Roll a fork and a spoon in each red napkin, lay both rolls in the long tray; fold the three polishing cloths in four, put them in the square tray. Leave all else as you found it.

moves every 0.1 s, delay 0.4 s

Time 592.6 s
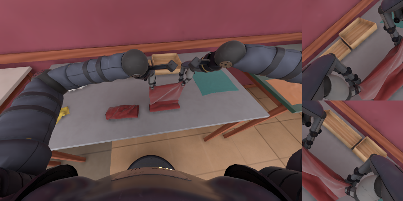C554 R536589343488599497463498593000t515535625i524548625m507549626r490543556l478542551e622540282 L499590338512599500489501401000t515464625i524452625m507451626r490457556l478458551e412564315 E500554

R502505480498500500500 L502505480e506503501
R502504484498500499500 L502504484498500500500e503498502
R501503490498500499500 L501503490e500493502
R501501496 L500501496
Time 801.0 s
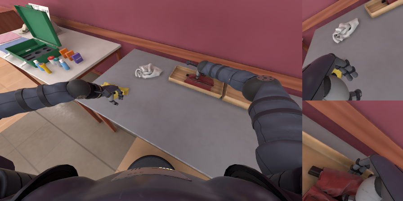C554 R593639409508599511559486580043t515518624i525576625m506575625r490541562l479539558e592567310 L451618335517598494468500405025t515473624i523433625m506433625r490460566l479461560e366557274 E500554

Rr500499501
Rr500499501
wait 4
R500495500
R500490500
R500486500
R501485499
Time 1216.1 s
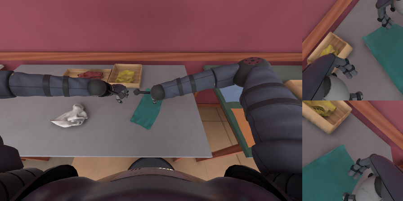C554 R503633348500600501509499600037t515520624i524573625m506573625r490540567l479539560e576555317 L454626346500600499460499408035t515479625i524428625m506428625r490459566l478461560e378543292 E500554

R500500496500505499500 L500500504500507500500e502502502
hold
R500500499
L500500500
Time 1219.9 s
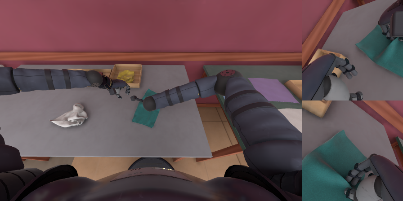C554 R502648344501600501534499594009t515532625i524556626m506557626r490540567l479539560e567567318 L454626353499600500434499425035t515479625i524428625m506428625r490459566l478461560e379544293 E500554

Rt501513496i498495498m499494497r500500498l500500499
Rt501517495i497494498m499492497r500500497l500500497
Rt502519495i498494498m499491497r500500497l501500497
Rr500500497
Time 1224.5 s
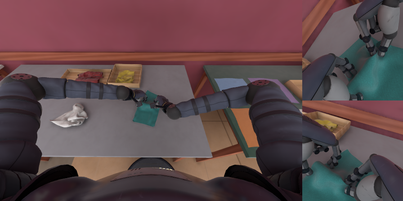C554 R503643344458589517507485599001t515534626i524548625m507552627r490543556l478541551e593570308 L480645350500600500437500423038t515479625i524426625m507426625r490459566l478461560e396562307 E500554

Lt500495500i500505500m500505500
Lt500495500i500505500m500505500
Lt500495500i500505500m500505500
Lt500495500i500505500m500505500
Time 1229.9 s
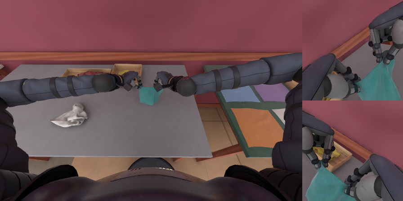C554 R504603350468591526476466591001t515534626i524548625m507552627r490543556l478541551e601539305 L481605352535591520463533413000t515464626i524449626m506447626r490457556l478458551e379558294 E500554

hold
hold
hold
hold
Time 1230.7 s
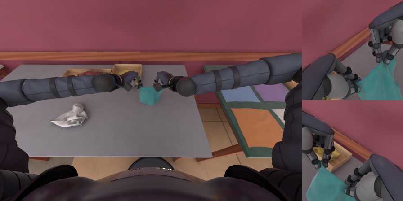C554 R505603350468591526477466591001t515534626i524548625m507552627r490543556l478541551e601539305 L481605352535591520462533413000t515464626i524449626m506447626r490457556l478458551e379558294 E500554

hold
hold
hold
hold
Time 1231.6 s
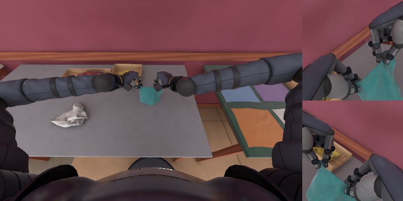C554 R505603350468591526477466591001t515534626i524548625m507552627r490543556l478541551e601539305 L481605352535591520462533413000t515464626i524449626m506447626r490457556l478458551e379558294 E500554

R504497504501498493500 L504497502502499500500
R502499501500499496500 L502499501501499500500
hold
hold
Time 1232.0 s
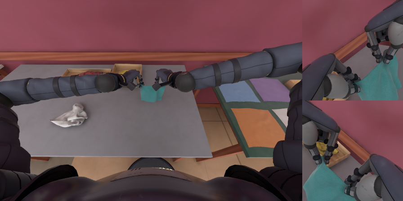C554 R507602353482595527467468589001t515534626i524548625m507552627r490543556l478541551e597531305 L483603353534591524466535413000t514463626i524449626m506447626r490457556l478458551e382559296 E500554

hold
hold
R501500500
hold
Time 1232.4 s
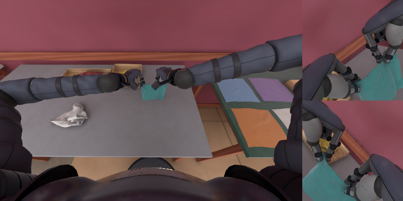C554 R508601354488595527463470588001t515534626i524548625m507552627r490543556l478541551e595527305 L485602354534591526467537413000t514463626i524449626m506447626r490457556l478458551e383559297 E500554

hold
hold
hold
B499500500
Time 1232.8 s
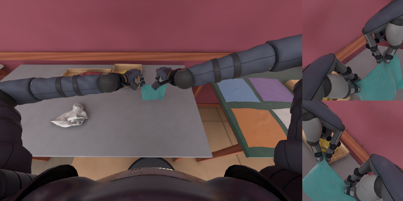C554 R508601354488595527463470588001t515534626i524548625m507552627r490543556l478541551e595527305 L485602354534590526467537413000t514463626i524449626m506447626r490457556l478458551e383559297 E500554

B491500500
B480500500
B475500499
B482500498
B494500497
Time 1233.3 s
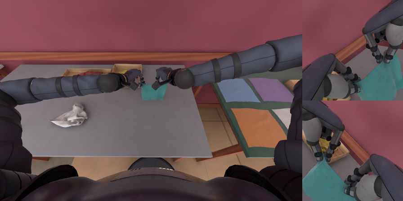C554 R508601354488595527464470588001t515534626i524548625m507552627r490543556l478541551e595527305 L485602354534590526467537413000t514463626i524449626m506447626r490457556l478458551e383559297 E500554

B500500493
B501500486
B500500477
L501497495 B499500469
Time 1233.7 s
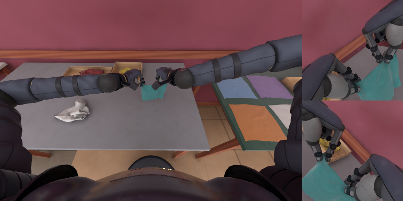C554 R508600354488595528463470588001t515534626i524548625m507552627r490543556l478541551e595528307 L485602355534590526467537413000t514463626i524449626m506447626r490457556l478458551e383560299 E500554

R502497496 B498500462
B498500456
L500501502 B498500449
R501501501 B498500443
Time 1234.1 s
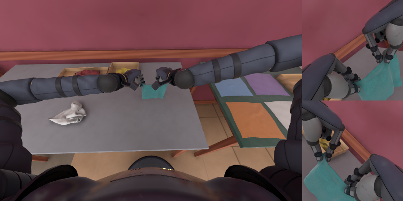C554 R508601353488596527464471588001t515534626i524548625m507552627r490543556l478541551e595527304 L485603354534591525467537413000t515463626i524449626m506447626r490457556l478458551e383559296 E500554

L501499499 B497500438
B497500433
B497500429
R501500500 L500500500 B497500426
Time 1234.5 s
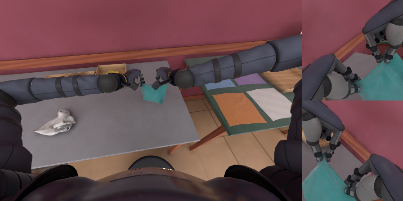C554 R509601354488595527463470588001t515534626i524548625m507552627r490543556l478541551e595527305 L485602354534590525467537413000t515463626i524449626m506447626r490457556l478458551e383559297 E500554

B497500423
L500499500500501500500 B497500420
L500499499 B496500419
B496500418
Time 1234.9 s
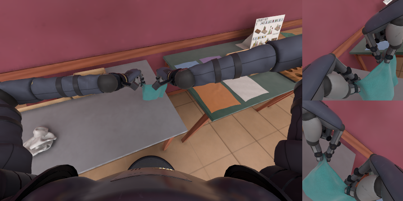C554 R509601354488595527464470588001t515534626i524548625m507552627r490543556l478541551e595527305 L485602354534590526467537413000t515464626i524449626m506447626r490457556l478458551e383560297 E500554

B497500418
B497500419
B497500422
B497500424
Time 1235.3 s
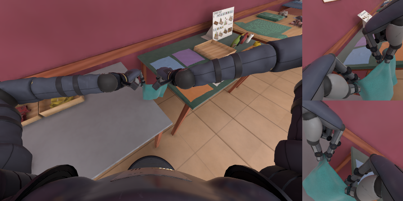C554 R509601354488595527463470588001t514534626i524548625m507552627r490543556l478541551e596527305 L485602354534591525467537413000t515464626i524449626m506448626r490457556l478458551e383559297 E500554

B497500427
B497500431
B497500436
B497500441
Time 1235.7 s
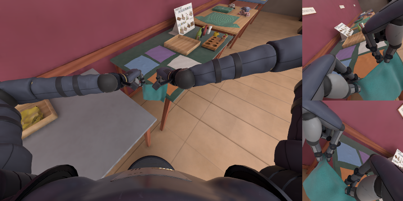C554 R509601354488595527463470588001t514534626i524548625m507552627r490543556l478541551e596527305 L485602354534591525466537413000t515464626i524449626m506448626r490457556l478458551e383559297 E500554

B498500447
B498500454
R499500500 B498500461
L498500500 B499500467
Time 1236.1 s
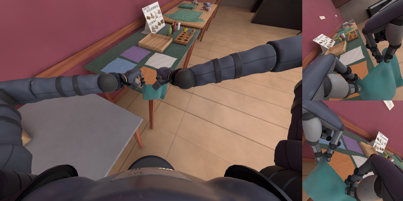C554 R509601354488595527463470588001t514534626i524548625m507552627r490543556l478541551e595527305 L485602354534591525466537413000t516464627i524449626m506448626r490457556l478458551e383559297 E500554

B499500474
B499500482
R499500500 L498500499500499500500 B499500490
L498499499 B498500497
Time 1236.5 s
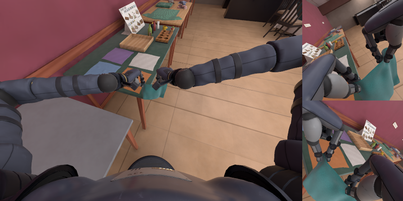C554 R509601354488595527463470588001t513534626i524548625m507552627r490543556l478541551e595527305 L485602354534591525466537413000t516464627i524449626m506448626r490457556l478458551e383559297 E500554

B489500501
B476500501
B463500499
B452500498
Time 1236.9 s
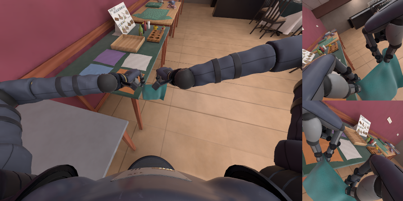C554 R508601354488595527463470588001t513534626i524548625m507552627r490543556l478541551e595528305 L484602354534591525467537413000t516464627i524449626m506448626r490457556l478458551e382559297 E500554

B445500499
B442500499
B442500499
R500500501 B447500499
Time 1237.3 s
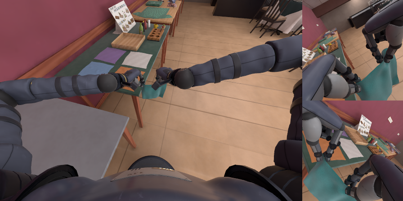C554 R508601353488596527463471588001t513534626i524548625m507552627r490543556l478541551e595527304 L485603353534591525467536413000t516464627i524449626m506448626r490457556l478458551e383559295 E500554

B455500499
B465500500
B478500500
hold
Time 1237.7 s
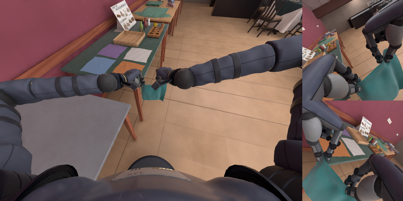C554 R508601354488595527463470588001t513534626i524548625m507552627r490543556l478541551e595528305 L484602354534591526467537413000t516464627i524449626m506448626r490457556l478458551e383559297 E500554

B499500505
B500500514
B500500522
B500500529
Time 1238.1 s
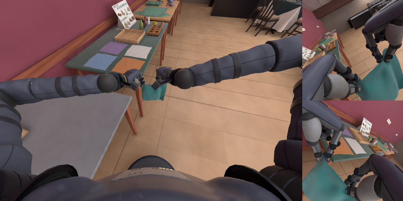C554 R508600354488595528464470588001t513534626i524548625m507552627r490543556l478541551e595528306 L484602354534590526467537413000t516464627i524449626m506448626r490457556l478458551e383560298 E500554

R498499498 L498499498 B500500536
B500500543
B499500549
L499500500 B499500554
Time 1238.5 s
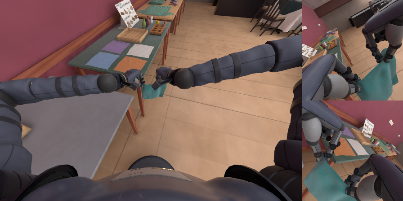C554 R508601354488595527464470588001t513534626i524548625m507552627r490543556l478541551e595527305 L484602354534591525467537413000t516464627i524449626m506448626r490457556l478458551e382559296 E500554

B499500559
L499499499 B499500565
B499500570
B500500573
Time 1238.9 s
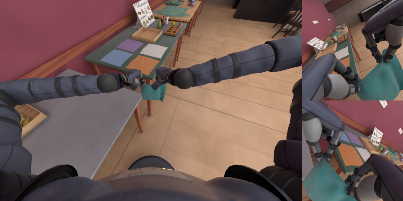C554 R508601354488595527464470588001t513534626i524548625m507552627r490543556l478541551e595527305 L484602354534591525467537413000t516464627i524449626m506448626r490457556l478458551e382559296 E500554

R499500500 L499500500 B500500576
B499500579
B499500580
B499500581
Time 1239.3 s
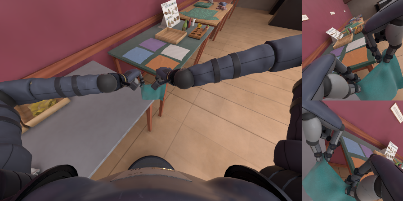C554 R508601354488595527463470588001t514534626i524548625m507552627r490543556l478541551e595528305 L484602354534591525467537413000t516464627i524449626m506448626r490457556l478458551e382559297 E500554

B499500581
B499500581
B499500579
B499500577
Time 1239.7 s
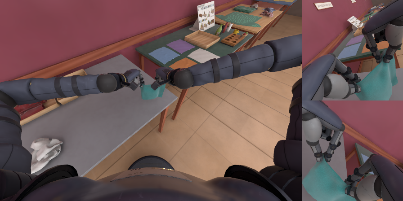C554 R508601354488595527463470588001t514534626i524548625m507552627r490543556l478541551e595528305 L484602354534591525467537413000t515464626i524449626m506448626r490457556l478458551e382559296 E500554

B499500574
B499500570
R501499500 B499500566
B499500561
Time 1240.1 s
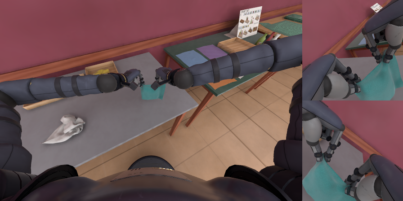C554 R508601354488595527463470588001t514534626i524548625m507552627r490543556l478541551e595528305 L484602354534591525467537413000t515464626i524449626m506448626r490457556l478458551e382559296 E500554

B499500556
B500500550
R502500499 B500500543
B499500536
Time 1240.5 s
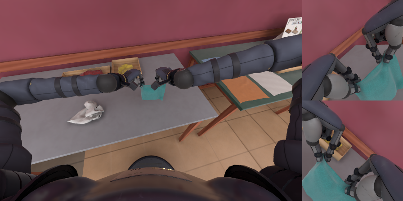C554 R508601354488595527463470588001t514534626i524548625m507552627r490543556l478541551e595527305 L484602354534591525467537413000t515464626i524449626m506448626r490457556l478458551e382559296 E500554

L501499500 B499500529
B500500521
B500500514
R502500501 L501500501
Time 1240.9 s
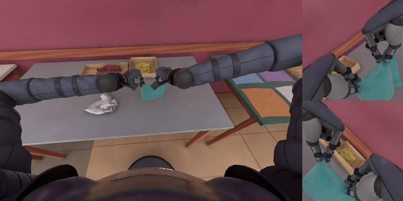C554 R508601354488595527463470588001t515534626i524548625m507551627r490543556l478541551e595527305 L484602354534590525467537413000t515464626i524449626m506448626r490457556l478458551e383559297 E500554

L501500500
hold
hold
hold
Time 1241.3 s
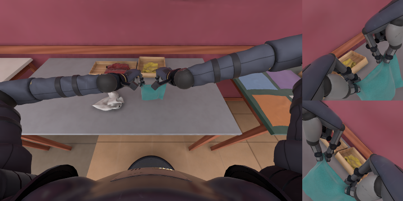C554 R508601354488595527463470588001t515534626i524548625m507551627r490543556l478541551e595528305 L484602354534591525467537413000t515464626i524449626m506448626r490457556l478458551e383559297 E500554

hold
R500500500 L500500500 B503500500
B513500500
B528500499
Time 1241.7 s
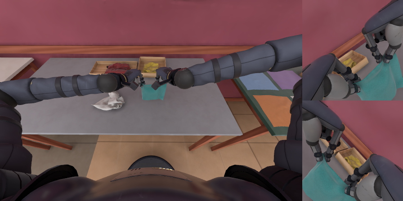C554 R508601354488595527464470588001t515534626i524548625m507551627r490543556l478541551e595528305 L484602354534591526467537413000t515464626i524449626m506448626r490457556l478458551e382559297 E500554

B542500499
B549500498
B548500498
B540500498
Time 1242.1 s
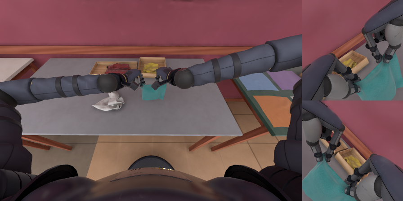C554 R508600354488595528464470588001t515534626i524548625m507551627r490543556l478541551e595528307 L485602354534590526467537413000t515464626i524449626m506448626r490457556l478458551e383560298 E500554

B526500499
B510500500
hold
hold
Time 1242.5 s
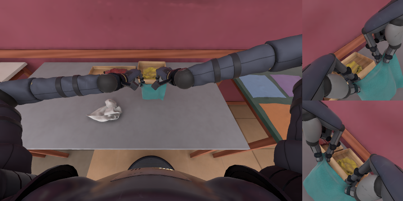C554 R508601353488596527464471588001t515534626i524548625m507551627r490543556l478541551e595527304 L485603353534591525467536413000t515464626i524449626m506448626r490457556l478458551e383559295 E500554

hold
hold
hold
hold
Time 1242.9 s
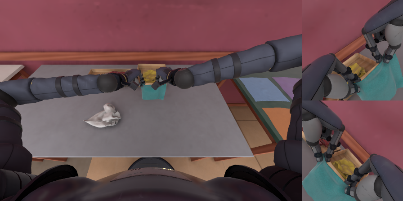C554 R508601354488595527463470588001t515534626i524548625m507551627r490543556l478541551e595528305 L485602354534591525467537413000t514464626i524449626m506448626r490457556l478458551e383559297 E500554

hold
hold
hold
hold
